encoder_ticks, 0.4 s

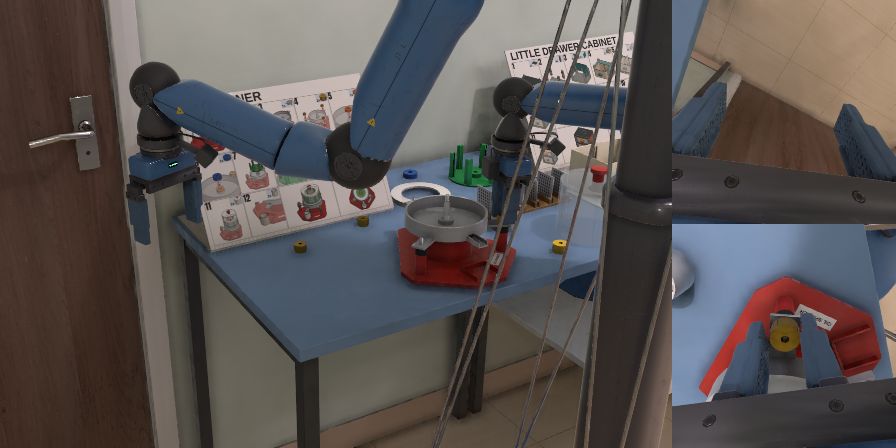R joints -23 -35 126 0 -91 -32, 209 -160 87, 0 0 -100, -82 57 0, 30. L joints 23 18 93 0 -110 -23, 499 397 177, 0 0 -100, 0 100 0, 94. Torso joints 796. Base. Camera -515 1176 749, 59 -69 -42, -76 -65 -1
1786,1648,3484,2050,1015,1679,30,2314,2249,3101,2048,794,1782,94,796,0,0,2048

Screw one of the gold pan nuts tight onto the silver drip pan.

1788,1651,3484,2052,1009,1079,30,2314,2249,3101,2048,794,1782,94,796,0,0,2048
